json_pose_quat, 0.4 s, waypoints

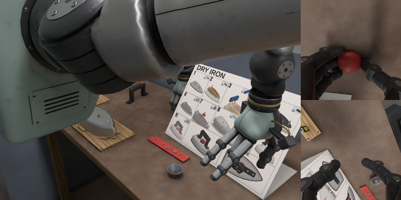R 381 -311 177, 0 0 -100, -91 43 0, 36, tips 0 -28 145, 23 102 130, 0 26 146, -23 102 129. L 691 177 18, 0 0 -100, 100 1 0, 36, tips 0 25 144, 23 -21 145, 0 -29 147, -23 -21 146. Base. Camera -77 -510 550, 58 69 -43, 76 -65 -1
{"right": {"position": [0.381, -0.311, 0.177], "rotation": [0.001, -0.536, 0.844, 0.000], "gripper": 0.036, "thumb": [0.000, -0.028, 0.145], "index": [0.023, 0.102, 0.130], "middle": [0.000, 0.026, 0.146], "ring": [-0.023, 0.102, 0.129]}, "left": {"position": [0.691, 0.177, 0.018], "rotation": [0.000, -0.704, -0.710, 0.001], "gripper": 0.036, "thumb": [0.000, 0.025, 0.144], "index": [0.023, -0.021, 0.145], "middle": [0.000, -0.029, 0.147], "ring": [-0.023, -0.021, 0.146]}, "base": [0.000, 0.000, 0.000]}

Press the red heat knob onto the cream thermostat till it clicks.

{"right": {"position": [0.381, -0.310, 0.178], "rotation": [0.001, -0.539, 0.842, -0.001], "index": [0.023, 0.102, 0.129], "ring": [-0.023, 0.103, 0.129]}, "left": {"position": [0.692, 0.177, 0.020], "rotation": [0.000, -0.706, -0.708, -0.001], "gripper": 0.022, "thumb": [0.000, 0.015, 0.141], "index": [0.023, -0.019, 0.145], "middle": [0.000, -0.015, 0.144], "ring": [-0.023, -0.019, 0.145]}}
